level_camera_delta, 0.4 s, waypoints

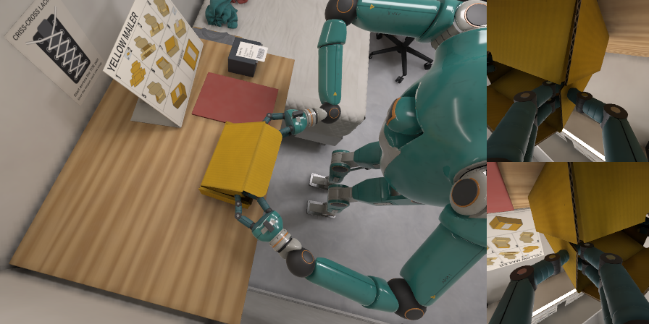R 90 636 348, -97 8 -25, 24 -10 -97, 0, tips 0 -6 143, 12 7 147, -12 9 147. L 22 635 127, -66 8 74, -74 10 -67, 0, tips 0 7 143, 12 -7 147, -12 -7 146. Base. Camera 741, 5 94 34, 100 -5 0

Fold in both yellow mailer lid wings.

R503508500502500507502t500497500i500503500m500503500 L502507501503500507502t500503500i500497500m500497500
